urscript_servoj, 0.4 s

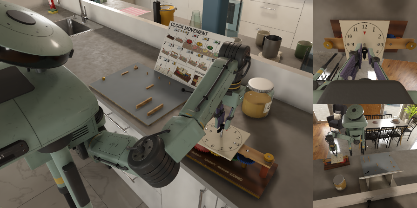R joints 92 112 -66 94 115 -110 3, 580 -295 171, 0 -1 -100, 14 -99 1, 15. Torso joints 619. Base. Camera 25 -621 719, 51 62 -60, 75 -66 -5
servoj([1.6011, 1.9626, -1.1592, 1.6379, 2.0108, -1.9262, 0.0585])
rq_move(223)
set_torso([0.619])
set_base([0.000, 0.000, 0.0000])

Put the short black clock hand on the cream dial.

servoj([1.6032, 1.9560, -1.1596, 1.6462, 2.0063, -1.9183, 0.0659])
rq_move(238)
set_base([0.000, 0.000, 0.0001])
